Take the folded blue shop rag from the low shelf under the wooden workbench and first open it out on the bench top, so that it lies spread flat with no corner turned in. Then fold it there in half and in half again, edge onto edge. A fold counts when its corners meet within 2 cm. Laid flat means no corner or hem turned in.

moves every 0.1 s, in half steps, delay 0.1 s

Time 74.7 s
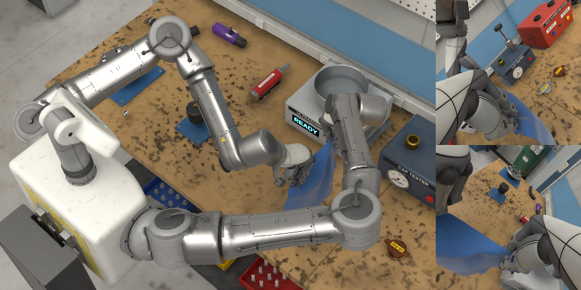C553 R556857513513599498434510574000t517545636i526558637m506556636r489551632e550791414 L529856483500600501413500450000t516464634i525450634m508448636r489448632e450771532

Rt503522492 Lt502477492
Rt503522492 Lt502477492
Rt503522492 Lt502477492
R497500500t503522492 L496500502t502477492
R486514509t503522492 L486516509t502477492
R474534520499500499500t503522492 L474534520t502477492
R460556534497500497500t503522492e497524538 L459556533t502477492
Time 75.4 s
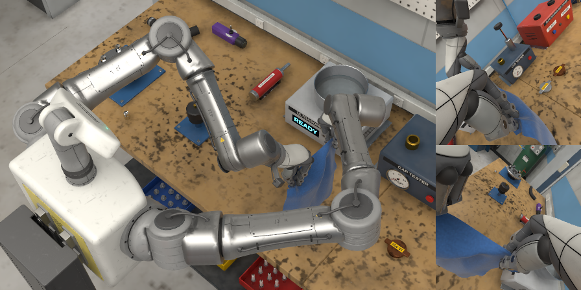C553 R555860515513599498434510574000t517545636i526558637m506556636r489551632e550791414 L527859484500600501413500451000t516464634i525450634m508448636r489448632e450772533

R448570545498500496500t503522492e497530551 L450570543t502477492
R440574551497498494500t503522492e494536563 L443576551499498501500t502477492
R436570552497498494500t503522492e490538567 L439572552499496501500t502477492e487528526
R437568551497498494500t503522492e485538570 L439568552500496500500t502477492e471548549
R437568551497498494500t503522492 L439568549500496500500t502477492e463566561
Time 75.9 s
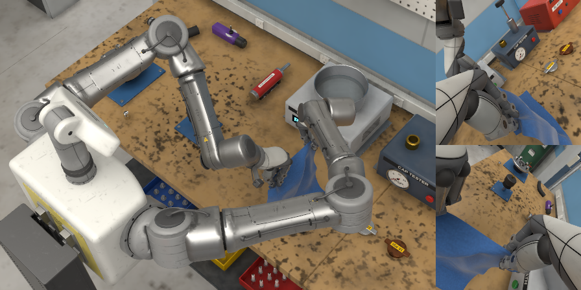C553 R541879527516598494434515573000t517545636i526558637m506556636r489551632e549799428 L514878497500600501414500449000t516464634i525450634m508448636r489448632e446781544

R437568554497498494500t503522492 L439570552t502477492e464564551
R436570555497498494500t503522492 L437572554500496500500t502477492e462554547
R439568552497500494500t503522492 L439570552500496500500t502477492e461554546
R437568551497500494500t503522492 L439568552500496500500t502477492e457554542
R434564554498498496500t503522492 L437564554500496500500t502477492e450548543
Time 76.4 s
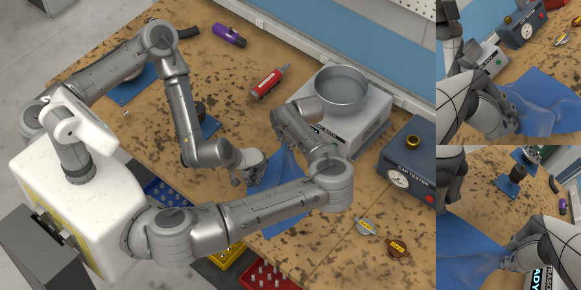C553 R526898542521597490434521572000t517545636i526558637m506556636r489551632e542809447 L498897511500600500416500446000t516464634i525450634m508448636r489448632e436797558

R432560557497498497500t503522492 L433560558500496500500t502477492e444546544
R429550563496500496500t503522492 L431552561500494500500t502477492e438538544
R426542563496500496500t503522492 L425542564500492500500t502477492e434530543
R428528564497500497500t503522492 L427530566500492500500t502477492e432514541
R432520560499500499500t503522492 L431524561500494500500t502477492
